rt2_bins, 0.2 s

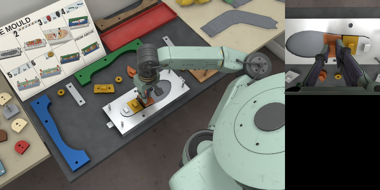R 567 -42 77, 0 0 -100, 1 100 0, 16. Base. Camera 143 312 1038, 39 -31 -87, -60 -80 2

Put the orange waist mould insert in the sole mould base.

0 130 129 123 128 128 128 240 128 128 128
